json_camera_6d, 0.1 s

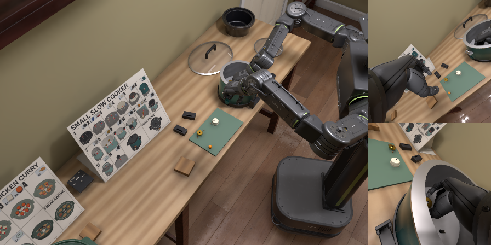R 261 -154 1784, -2 72 70, -99 -9 7, 17, tips 6 19 105, 19 59 106, 6 38 58, -8 34 53, -18 33 48. L 189 -92 1420, 1 60 80, 76 52 -39, 20, tips 13 -17 104, 13 -62 105, 6 -37 62, -9 -34 55, -19 -34 49. Base. Camera 1399, 0 -60 -80
{"right": {"position": [0.261, -0.154, 1.784], "rotation": [-0.109, 0.690, -0.715, -0.994, -0.087, 0.067], "gripper": 0.017, "thumb": [0.006, 0.019, 0.105], "index": [0.019, 0.059, 0.106], "middle": [0.006, 0.038, 0.058], "ring": [-0.008, 0.034, 0.053], "little": [-0.018, 0.033, 0.048]}, "left": {"position": [0.189, -0.092, 1.420], "rotation": [0.649, -0.614, 0.448, 0.761, 0.515, -0.395], "gripper": 0.020, "thumb": [0.013, -0.017, 0.104], "index": [0.013, -0.062, 0.105], "middle": [0.006, -0.037, 0.062], "ring": [-0.009, -0.034, 0.055], "little": [-0.019, -0.034, 0.049]}, "base": [0.000, 0.000, 0.000]}

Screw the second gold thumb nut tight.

{"right": {"position": [0.261, -0.154, 1.784], "rotation": [-0.109, 0.690, -0.715, -0.994, -0.087, 0.067], "gripper": 0.006, "thumb": [-0.004, 0.027, 0.105], "index": [0.028, 0.051, 0.106], "middle": [0.006, 0.038, 0.057], "ring": [-0.008, 0.034, 0.053], "little": [-0.018, 0.033, 0.048]}, "left": {"position": [0.189, -0.092, 1.420], "rotation": [0.649, -0.615, 0.448, 0.761, 0.516, -0.395], "gripper": 0.020, "thumb": [0.014, -0.016, 0.104], "index": [0.014, -0.061, 0.105], "middle": [0.006, -0.037, 0.062], "ring": [-0.009, -0.034, 0.055], "little": [-0.018, -0.034, 0.049]}, "base": [0.000, 0.000, 0.000]}
